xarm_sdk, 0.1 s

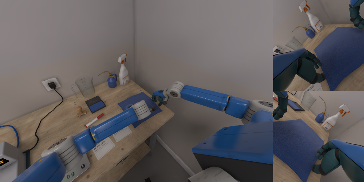R 567 -336 99, 0 0 -100, 96 27 0, 28, tips 15 25 124, 21 68 125, 4 68 125. L 511 -132 100, 0 0 -100, -96 -27 0, 27, tips 15 -25 125, 21 -67 126, 4 -68 125. Base. Head -19 42. Camera 131 -31 676, 70 -24 -67, -33 -95 0
right.set_servo_cartesian([567.0, -336.3, 99.3, 179.8, 0.1, 105.7])
right.set_gripper_position(246)
right.move_thumb(15.1, 25.2, 124.2)
right.move_index(20.7, 67.6, 124.8)
right.move_middle(3.9, 68.4, 125.3)
left.set_servo_cartesian([511.0, -132.1, 99.7, -180.0, 0.0, -74.5])
left.set_gripper_position(243)
left.move_thumb(14.9, -25.2, 124.6)
left.move_index(21.1, -67.2, 125.5)
left.move_middle(4.4, -68.1, 125.2)
base.move(0.0, 0.0, 0.0)
head.move(-19.0, 41.9)

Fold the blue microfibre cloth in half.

right.set_servo_cartesian([616.2, -321.0, 112.4, 179.9, 0.0, 105.7])
right.set_gripper_position(227)
right.move_thumb(15.3, 26.6, 124.2)
right.move_index(21.5, 67.0, 125.7)
right.move_middle(4.3, 67.6, 125.3)
left.set_servo_cartesian([560.6, -119.9, 112.8, -180.0, -0.1, -74.5])
left.set_gripper_position(234)
left.move_thumb(15.1, -25.6, 124.6)
left.move_index(21.1, -67.4, 125.2)
left.move_middle(4.2, -67.1, 125.2)
